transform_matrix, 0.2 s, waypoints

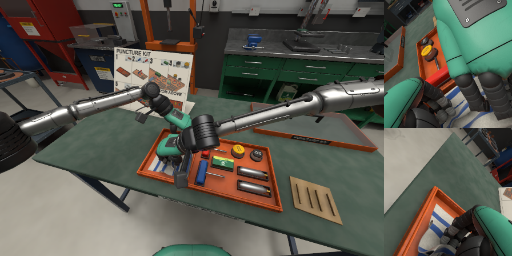R 397 69 874, 13 -4 -99, 33 94 1, 10, tips 15 35 125, 21 60 125, 4 60 125, -13 60 122, -28 61 109. L 499 39 872, 0 -1 -100, 22 97 -1, 16, tips 15 -31 125, 21 -61 126, 4 -62 125, -13 -62 121, -28 -64 109. Base. Head 0 34. Camera 159 1 1266, 72 0 -69, 0 -100 0
right matrix: -0.934 0.331 0.134 0.397 0.329 0.944 -0.038 0.069 -0.139 0.009 -0.990 0.874; gripper: 0.010; thumb: 0.015 0.035 0.125; index: 0.021 0.060 0.125; middle: 0.004 0.060 0.125; ring: -0.013 0.060 0.122; little: -0.028 0.061 0.109
left matrix: -0.974 0.225 -0.003 0.499 0.225 0.974 -0.008 0.039 0.001 -0.008 -1.000 0.872; gripper: 0.016; thumb: 0.015 -0.031 0.125; index: 0.021 -0.061 0.126; middle: 0.004 -0.062 0.125; ring: -0.013 -0.062 0.121; little: -0.028 -0.064 0.109
base: 0.000 0.000 0.000
head: 0.001 0.600

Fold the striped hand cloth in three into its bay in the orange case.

right matrix: -0.934 0.332 0.134 0.399 0.330 0.943 -0.038 0.071 -0.139 0.008 -0.990 0.874; gripper: 0.018; thumb: 0.015 0.030 0.124; index: 0.021 0.064 0.125; middle: 0.004 0.064 0.125; ring: -0.013 0.065 0.122; little: -0.028 0.067 0.109
left matrix: -0.974 0.226 -0.004 0.500 0.226 0.974 -0.007 0.043 0.002 -0.008 -1.000 0.872; gripper: 0.020; thumb: 0.015 -0.028 0.124; index: 0.021 -0.066 0.125; middle: 0.004 -0.066 0.125; ring: -0.013 -0.065 0.121; little: -0.027 -0.068 0.109
head: 0.001 0.598
